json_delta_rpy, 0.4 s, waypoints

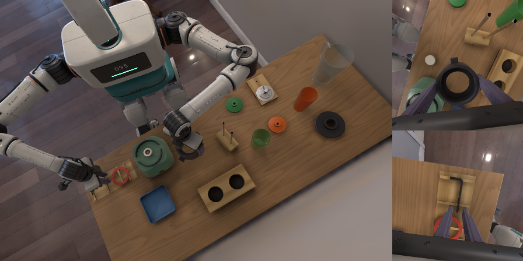R 432 -279 31, 0 0 -100, -98 -20 0, 26. L 453 136 171, 0 0 -100, 75 66 0, 104. Base. Camera 712 188 1067, -33 -1 -95, 30 95 -11

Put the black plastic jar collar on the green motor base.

{"right": {"position": {"x": -0.2, "y": -1.9, "z": 114.8}, "rotation": {"roll": 0.0, "pitch": 0.1, "yaw": 0.0}}, "left": {"position": {"x": -37.6, "y": -145.2, "z": 10.8}, "rotation": {"roll": -0.1, "pitch": 0.0, "yaw": -25.0}, "grip": 0.73}, "base": {"forward": -0.2, "left": 0.0, "turn_left": 0.0}}
